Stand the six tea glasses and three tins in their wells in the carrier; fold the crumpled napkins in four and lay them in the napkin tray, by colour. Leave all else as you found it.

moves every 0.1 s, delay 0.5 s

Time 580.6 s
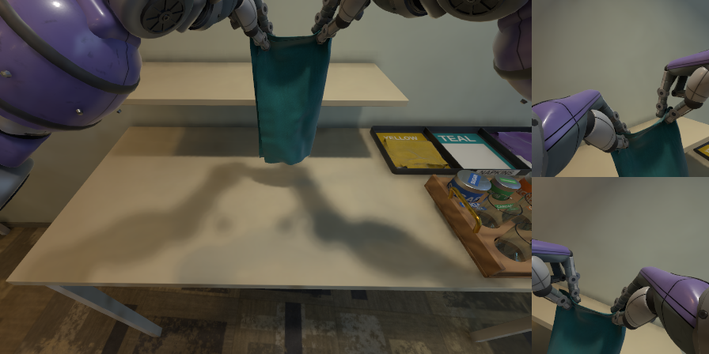C546 R521520356462578550497445583000t514537625i523550625m507551626r490543556e601530281 L497522357544576548495555417000t514464626i524453625m507451626r490457556e413541294 E500546

B505460500
B505460500
B505459500
B505460500
B505459500
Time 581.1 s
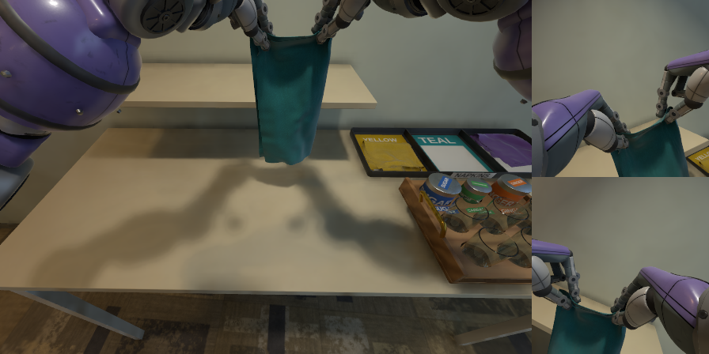C546 R521520356462578550497445583000t514537625i523550625m507551626r490543556e603530281 L497523357544576548495555417000t514464626i524453625m507451626r490457556e416541294 E500546

B505459500
B505459500
B505459500
B505460501
B505460501
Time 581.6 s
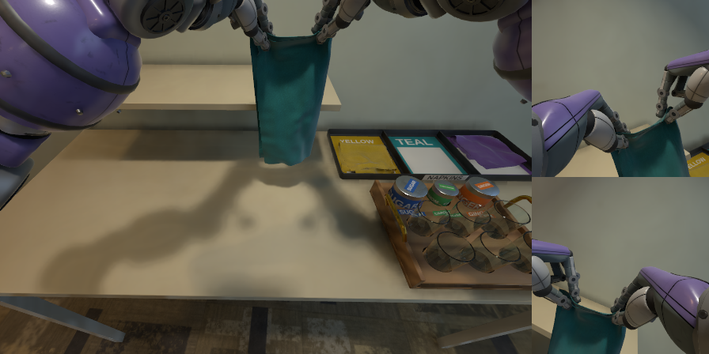C546 R521520356462578550497445583000t514537625i523550625m507551626r490543556e603530281 L497522357544576548495555417000t514464625i524453625m507451626r490457556e416541294 E500546

B505460500
B505461500
B505461500
B505461500
B505461500
